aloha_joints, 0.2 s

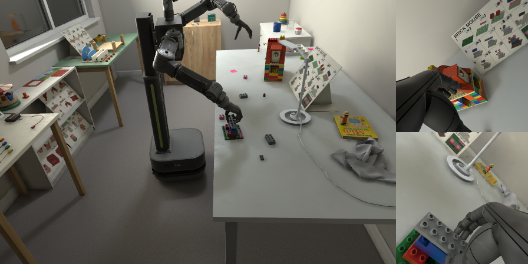R joints 93 105 -117 79 120 -33 -41, 340 -652 815, 0 0 -100, 100 -6 0, 29, tips 13 14 105, 20 55 106, 5 56 105, -8 33 55, -18 33 50. L joints 116 11 -98 95 79 -81 86, 516 -57 1071, 0 0 -100, -100 0 0, 81, tips 13 10 103, 18 -89 104, 3 -90 105, -11 -90 102, -24 -88 86. Torso joints 667. Base. Camera 104 -1810 1527, 4 84 -55, 99 -8 -6
[2.031, 0.191, -1.713, 1.659, 1.372, -1.414, 1.497, 1.00, 0.013, 0.010, 0.103, 0.018, -0.089, 0.104, 0.003, -0.090, 0.105, -0.011, -0.090, 0.102, -0.024, -0.088, 0.086, 1.616, 1.837, -2.046, 1.385, 2.096, -0.581, -0.719, 0.36, 0.013, 0.014, 0.105, 0.020, 0.055, 0.106, 0.005, 0.056, 0.105, -0.008, 0.033, 0.055, -0.018, 0.033, 0.050, 0.667, 0.000, 0.000, 0.000]

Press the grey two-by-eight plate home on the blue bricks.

[2.032, 0.191, -1.712, 1.658, 1.372, -1.414, 1.497, 1.00, 0.013, 0.010, 0.103, 0.018, -0.089, 0.104, 0.003, -0.090, 0.105, -0.011, -0.090, 0.102, -0.024, -0.088, 0.086, 1.621, 1.831, -2.071, 1.378, 2.115, -0.566, -0.737, 0.16, 0.013, 0.022, 0.104, 0.019, 0.050, 0.105, 0.005, 0.053, 0.104, -0.008, 0.034, 0.055, -0.017, 0.033, 0.050, 0.667, 0.000, 0.000, 0.000]
